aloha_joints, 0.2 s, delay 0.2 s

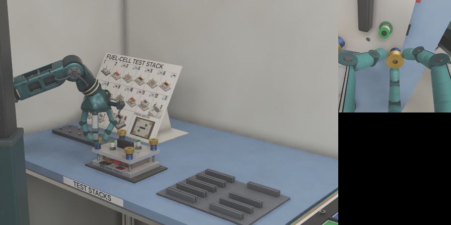R joints 76 -12 120 12 -70 162, 171 -278 90, 0 0 -100, -53 85 0, 32, tips 0 -24 152, 21 12 152, -22 13 152. Torso joints 833. Base. Camera -1459 -525 641, 96 1 -27, 1 -100 0
[1.332, -0.206, 2.102, 0.216, -1.228, 2.825, 0.22, 0.000, -0.024, 0.152, 0.021, 0.012, 0.152, -0.022, 0.013, 0.152, 0.833, 0.000, 0.000, 0.000]

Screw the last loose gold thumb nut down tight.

[1.468, -0.131, 2.030, 0.585, -1.501, 2.197, 0.24, 0.000, -0.026, 0.152, 0.023, 0.013, 0.152, -0.022, 0.013, 0.152, 0.833, 0.000, 0.000, 0.000]
